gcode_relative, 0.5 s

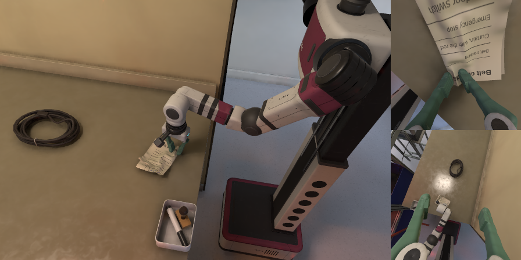R 511 58 639, 50 10 -86, 4 -99 -9, 100. L 468 147 15, 1 -1 -100, 97 -26 1, 13. Camera 347 746 812, 6 -66 -75, -99 -16 6

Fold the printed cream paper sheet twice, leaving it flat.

T2 G91 G1 X-0.4 Y0.0 Z20.5 A0.0 B0.0 C0.0 S12.3
